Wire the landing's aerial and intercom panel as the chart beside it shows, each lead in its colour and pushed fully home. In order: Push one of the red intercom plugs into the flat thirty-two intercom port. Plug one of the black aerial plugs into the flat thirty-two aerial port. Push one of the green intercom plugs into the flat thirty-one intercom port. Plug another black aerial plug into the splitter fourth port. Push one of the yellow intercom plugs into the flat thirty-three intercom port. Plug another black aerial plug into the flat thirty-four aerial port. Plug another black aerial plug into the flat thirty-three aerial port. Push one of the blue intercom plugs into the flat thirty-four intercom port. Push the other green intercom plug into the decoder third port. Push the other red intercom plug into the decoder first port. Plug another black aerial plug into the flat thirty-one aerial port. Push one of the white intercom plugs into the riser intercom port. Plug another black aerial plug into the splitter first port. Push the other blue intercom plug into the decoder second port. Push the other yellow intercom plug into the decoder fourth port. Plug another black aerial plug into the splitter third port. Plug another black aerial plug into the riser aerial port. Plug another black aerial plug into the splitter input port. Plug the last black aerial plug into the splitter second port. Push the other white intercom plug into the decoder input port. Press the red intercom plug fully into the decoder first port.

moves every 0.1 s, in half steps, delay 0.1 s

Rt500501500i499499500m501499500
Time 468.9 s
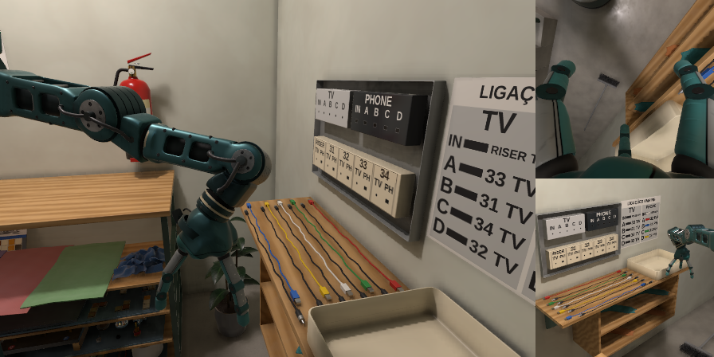C517 R475590368500600500596500528148t500416653i573542653m427542653e431515391

Rt500505500i493496501m507496501
Rt500524506i478488506m522488506
Rt500532507i478488505m522488505
Rt500532505i478488503m522488503
Rt500536499i478487501m522487501
Rt500538492i478488499m522488499
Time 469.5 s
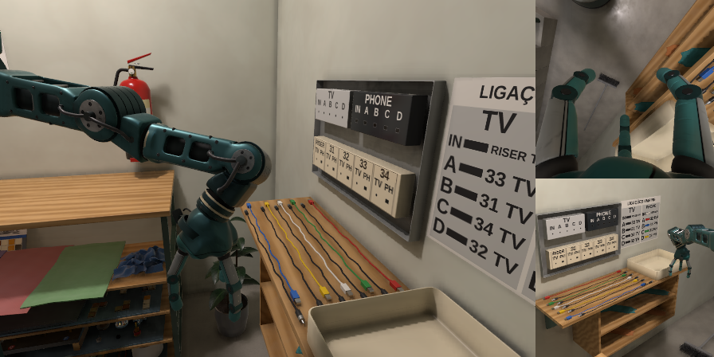C517 R475590368500600500596500528089t500451659i547527658m453527658e431515391

Rt500538487i479488497m521488497
Rt500535481i483490496m517490496
Rt500531477i488493496m512493496
Rt500526476i493496497m507496497
Rt500521478
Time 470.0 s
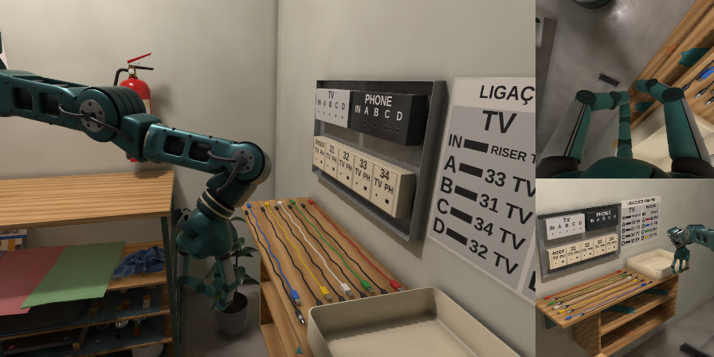C517 R475590368500600500596500528021t500509635i521512654m479512654e431515391

Rt500517481
Rt500510483
R502500499499502498500
R506500491496506495500t500500495
R515500476494514489500t500499496
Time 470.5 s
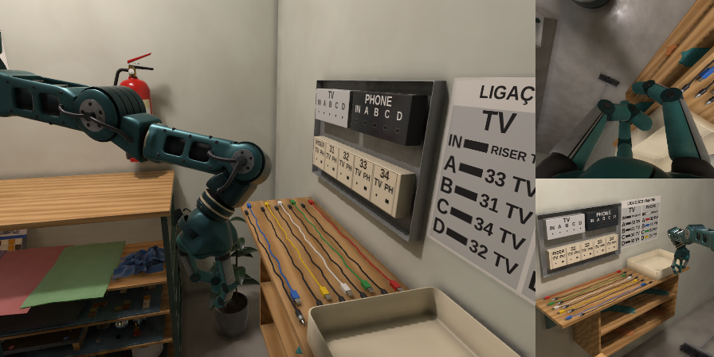C517 R476591367501600499596499527032t500530608i519511653m481511653e432514391

R524500462491524482500t500499496
R532498446488536474500t500500496
R537492430485546466500e486526471
R536488415484556462500e479532466
R532482403483564458500
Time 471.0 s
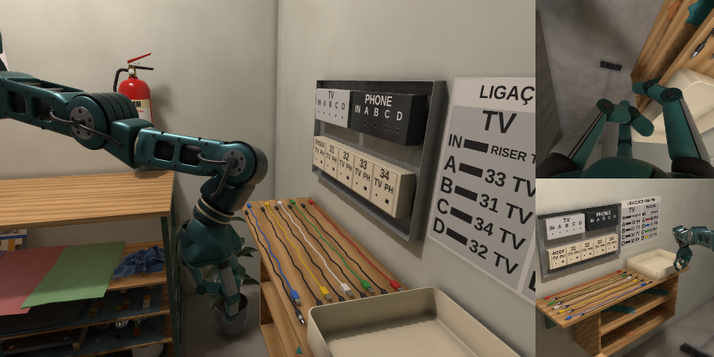C517 R483589353520597485598479498032t500529603i519511653m481511653e428520384

R525472394484570455500t500500501
R513464388485576454500
R498460384488582454500t500500502
R485458386492582453500t500500502
R472456396497582452500t500501502
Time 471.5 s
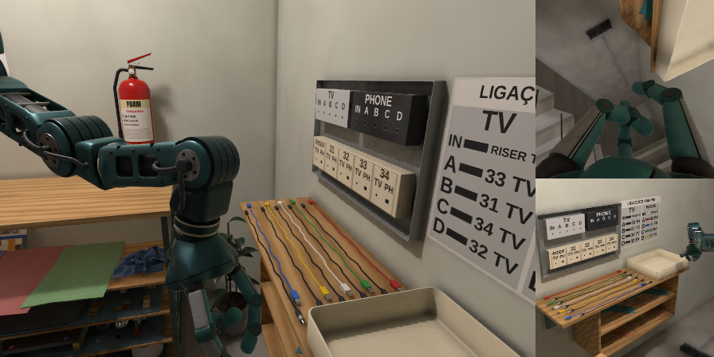C517 R487581323535581452560442445032t500529605i519511653m481511653e420528373

R462458406501578454500
R454460419503574458500t500500501
R452466433506566461500
R453472448508558464500
R459474458509550468500
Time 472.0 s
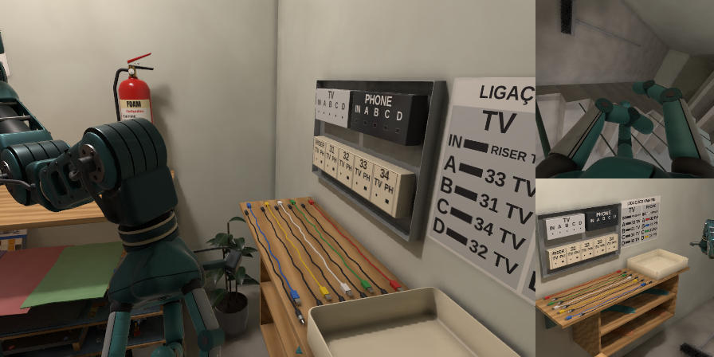C517 R476570301525570433490433426032t500529606i519511653m481511653e410537366

R466478471508540474500
R473486480506528481500
R483492488503518488500
hold
hold
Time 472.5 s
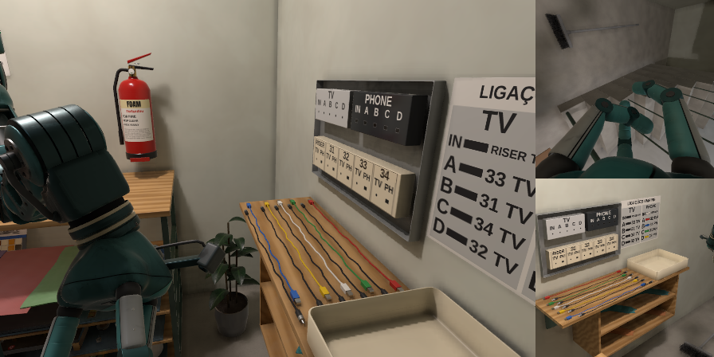C517 R469566295519570431457443430032t500529607i519511653m481511653e406540364

R497500500500502500500
R489494496502510493500
R480488490505518486500
R471484484510526480500
R465482484514534475500
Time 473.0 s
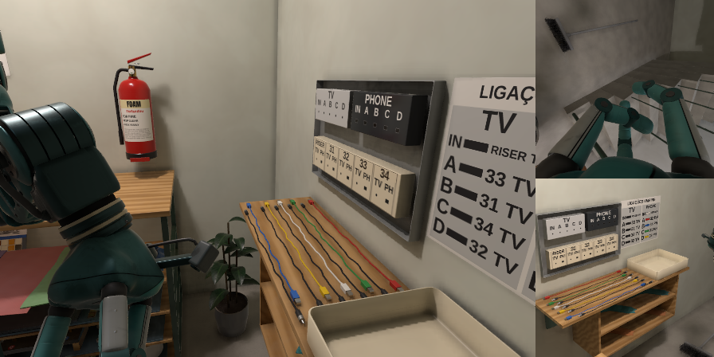C517 R466564294517571431447448433032t500529607i519511653m481511653e403542363

R462480483516538471500
R460480487516538468500
R458480491518538467500
R458480497519538468500
R460478500520536467500
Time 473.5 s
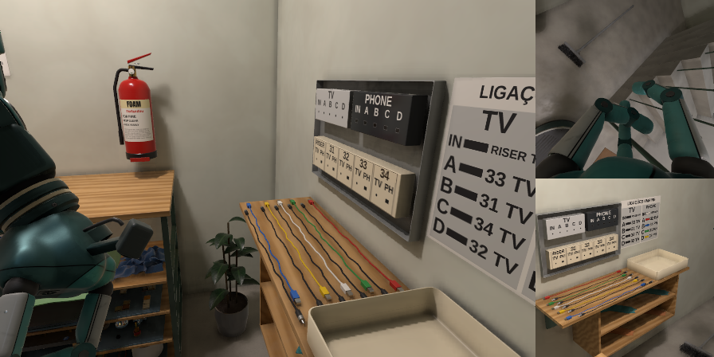C517 R455559290515577437416476451032t500529607i519511653m481511653e396547360

R461478502522534466500
R462476506524532465500
R464474512524530462500
R465472516524528462500
R464470519527528462500
